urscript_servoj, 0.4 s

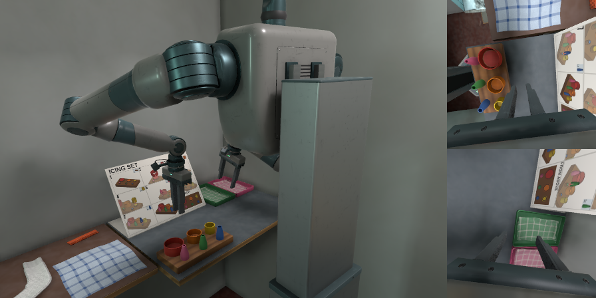R joints 13 16 -12 105 17 -97 99, 587 -257 121, 30 4 -95, 95 12 30, 80. L joints 74 25 -115 111 63 -67 12, 459 86 129, 0 0 -100, 99 13 0, 26. Torso joints 941. Base. Camera -494 591 658, 76 -59 -26, -61 -79 -2
servoj([0.2326, 0.2715, -0.2085, 1.8337, 0.2890, -1.6886, 1.7244]) # right
rq_move(96) # right
servoj([1.2943, 0.4318, -2.0100, 1.9377, 1.0996, -1.1712, 0.2159]) # left
rq_move(203) # left
set_torso([0.941])
set_base([0.000, 0.000, 0.0000])

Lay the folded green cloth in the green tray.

halt
